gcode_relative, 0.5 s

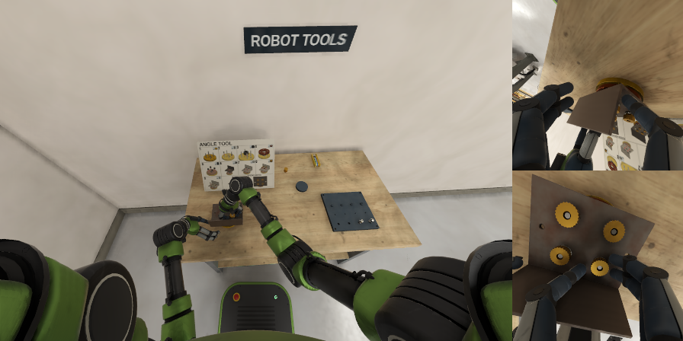R 463 124 73, 0 0 -100, 48 -88 0, 33, tips 0 -25 145, 12 25 147, -12 24 147. L 393 210 86, 17 -61 -77, 76 58 -29, 69, tips 0 44 145, 12 -42 146, -12 -42 147. Base. Head 0 52. Camera 108 1 887, 62 0 -78, 0 -100 0

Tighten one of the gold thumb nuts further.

T1 G91 G1 X0.0 Y0.0 Z-0.5 A0.0 B0.0 C0.0 S23.2
T1 M100 (thumb) 0.0 4.1 1.0
T1 M100 (index) 0.0 -6.1 0.1
T1 M100 (middle) 0.0 -4.4 0.1
T2 G91 G1 X0.0 Y0.0 Z0.0 A0.0 B0.0 C0.0 S69.3
